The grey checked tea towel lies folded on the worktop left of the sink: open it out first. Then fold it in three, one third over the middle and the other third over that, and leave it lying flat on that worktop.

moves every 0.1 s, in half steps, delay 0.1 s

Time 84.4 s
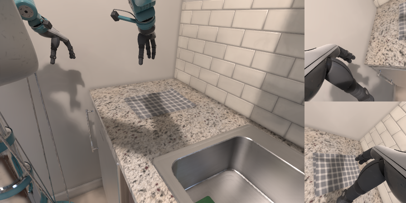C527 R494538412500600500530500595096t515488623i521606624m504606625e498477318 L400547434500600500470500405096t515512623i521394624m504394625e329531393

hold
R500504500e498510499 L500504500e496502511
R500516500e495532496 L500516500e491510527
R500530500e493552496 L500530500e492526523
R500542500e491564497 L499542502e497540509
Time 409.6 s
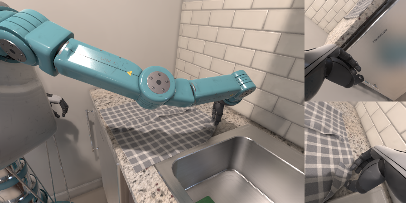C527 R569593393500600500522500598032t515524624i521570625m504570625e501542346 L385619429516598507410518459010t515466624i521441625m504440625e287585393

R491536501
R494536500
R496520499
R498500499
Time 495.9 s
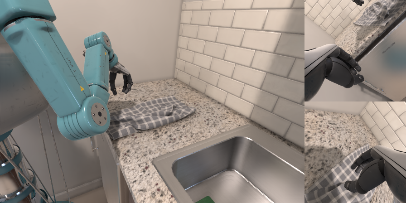C527 R469573413495600495567507574034t515522624i521571625m504571625e462557333 L385593429516598507410518459010t515466624i521441625m504440625e287559393

R597488531507474498500
R598490529508474496500
R598490529506474496500
R598492529506472496500
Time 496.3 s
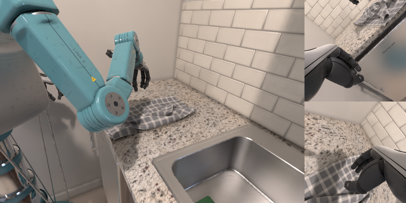C527 R490571419498600498551503586034t515522624i521571625m504571625e473550333 L385593429516598507410518459010t515466624i521441625m504440625e287559393

R597490531505474497500
R588492526505476497500
R577492522505480497500
R558494517505484497500
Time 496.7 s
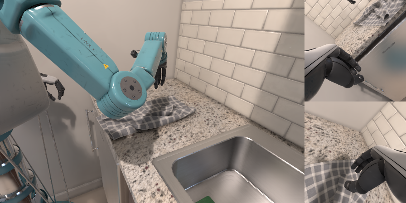C527 R510569426500600501533499594034t515522624i521571625m504571625e483542336 L385593429516598507410518459010t515466624i521441625m504440625e287559393

R538496513503490497500
R517500506
R504500501500498500500
hold
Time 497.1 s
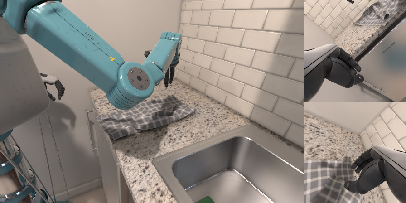C527 R519568428501600503526497597034t515522624i521571625m504571625e486539340 L385594429516598507410518459010t515466624i521441625m504440625e287559393

R500500500
R500502500 L500502500
R500512500e504506495 L500510500e499508502
R500526500e507516492 L500524500e499524502
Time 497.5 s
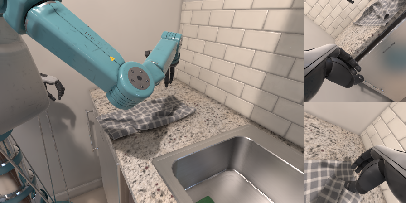C527 R519568428501600503525497597034t515522624i521571625m504571625e486539340 L385594429516598507410518459010t515466624i521441625m504440625e287559393

R500542500e509528492 L500540500e500538500
R500550500e507534492 L500550500e501544498
R500552500e506536494 L500552500e501544498
R500548500e506536496 L500548500e500542500
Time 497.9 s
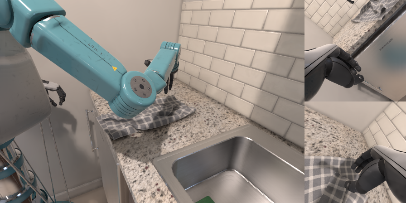C527 R519577428501600503525497597034t515522624i521571625m504571625e488544338 L385603429516598507410518459010t515466624i521441625m504440625e287566393

R500540500e508534496 L500542500e501542503
R500540500e508534496 L500540500e501544503
R500542500e508534496 L500542500e502544501
R500536500e510532495 L500536500e501544503
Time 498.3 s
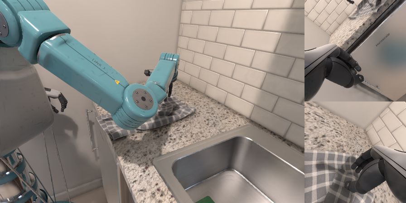C527 R519587428501600503525497597034t515522624i521571625m504571625e489551337 L385612429516598507410518459010t515466624i521441625m504440625e287575393

R500522500e513522494 L500522500e501538503
Re508508494
hold
L500500500
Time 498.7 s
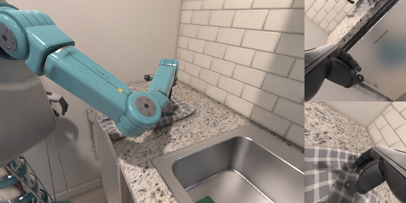C527 R519590429501600503525497597034t515522624i521571625m504571625e491556336 L385616429516598507410518459010t515466624i521441625m504440625e287582393

hold
R500502500
R500504500
R503512499498498499500
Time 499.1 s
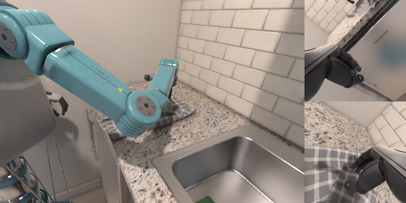C527 R519591428501600503525497597034t515522624i521571625m504571625e491556336 L385616429516598507410518459010t515466624i521441625m504440625e287582393

R509522499
R513524498496496501500
R514526496495496503500
R509522497
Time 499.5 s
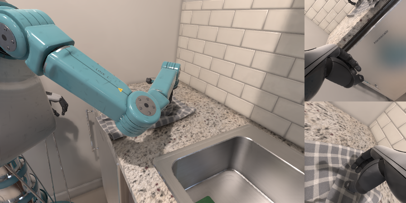C527 R521595428500600501523499597034t515522624i521571625m504571625e491556337 L385616429516598507410518459010t515466624i521441625m504440625e287582393

R503514499498498499500
Ri500501500
R500502500t500504500i500498500m500499500
Rt501508499i500496500m500498500
